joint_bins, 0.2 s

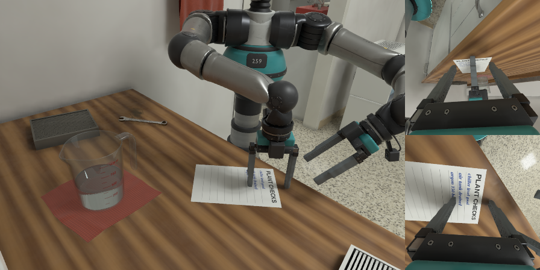R joints 91 12 -101 72 -85 78 -119, 467 10 914, 0 2 -100, 2 100 2, 80. L joints 71 50 -73 82 119 -69 -67, 467 111 965, 1 -71 -70, 100 1 0, 80. Torso joints 251. Camera 1064 -143 1390, -86 -2 -51, -4 100 3

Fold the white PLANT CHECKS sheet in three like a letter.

128 127 128 128 128 129 125 255 128 128 128 128 128 128 128 255 128
